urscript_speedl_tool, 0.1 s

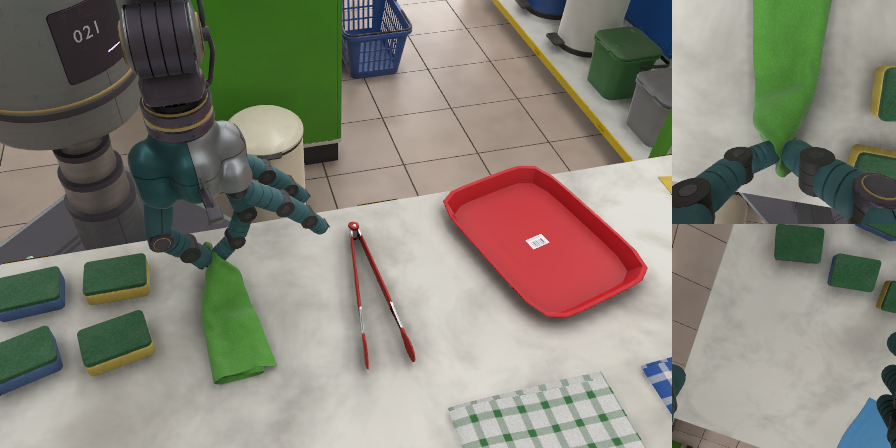R -494 521 302, 0 100 0, 79 0 62, 202, tips 0 -119 232, 37 116 235, 0 116 235, -37 116 235. L -189 711 623, 0 100 -1, -91 0 -41, 0, tips 0 12 232, 37 -164 206, 0 -15 235, -37 -164 206. Camera 797, 0 72 69, 100 0 0

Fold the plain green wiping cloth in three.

speedl(in_tool([0.000, 0.000, 0.000, 0.00, 0.00, 0.00]), a=5) # right
rq_move(0) # right
set_thumb([0.000, 0.000, 0.000]) # right
set_index([0.000, 0.000, 0.000]) # right
set_middle([0.000, 0.000, 0.000]) # right
set_ring([0.000, 0.000, 0.000]) # right
speedl(in_tool([-0.019, -0.001, 0.065, 0.00, 0.00, 0.00]), a=5) # left
rq_move(255) # left
set_thumb([0.000, 0.000, 0.000]) # left
set_index([0.000, 0.000, 0.000]) # left
set_middle([0.000, 0.000, 0.000]) # left
set_ring([0.000, 0.000, 0.000]) # left
